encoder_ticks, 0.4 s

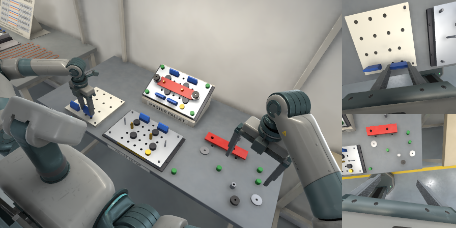R joints 149 69 -111 114 -57 112 -118, 402 -420 313, 0 0 -100, -25 -97 0, 128. L joints 99 73 -91 130 97 -94 55, 434 377 69, 0 0 -100, -4 -100 0, 57. Torso joints 622. Base. Camera -45 -347 867, 64 31 -71, 52 -85 9
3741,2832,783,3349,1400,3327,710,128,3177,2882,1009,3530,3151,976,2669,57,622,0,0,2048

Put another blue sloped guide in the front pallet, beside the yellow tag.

3741,2832,783,3349,1400,3327,710,128,3205,2768,1046,3564,3210,960,2457,47,622,0,0,2048
